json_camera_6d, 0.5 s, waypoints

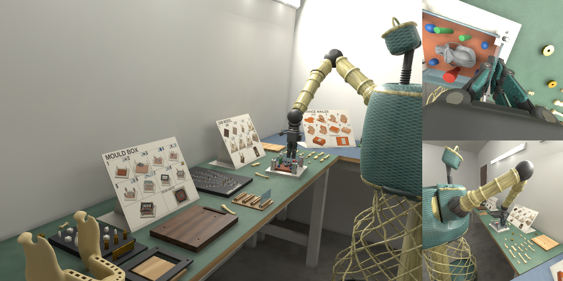R 474 87 2161, -4 97 22, 44 -18 88, 3. Base. Camera 1487, 4 -97 -22
{"arm": {"position": [0.474, 0.087, 2.161], "rotation": [-0.898, -0.134, 0.419, 0.438, -0.184, 0.880], "gripper": 0.003}, "base": [0.000, 0.000, 0.000]}

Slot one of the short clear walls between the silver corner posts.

{"arm": {"position": [0.474, 0.093, 2.162], "rotation": [-0.898, -0.135, 0.418, 0.437, -0.182, 0.881], "gripper": 0.000}, "base": [0.000, 0.000, 0.000]}
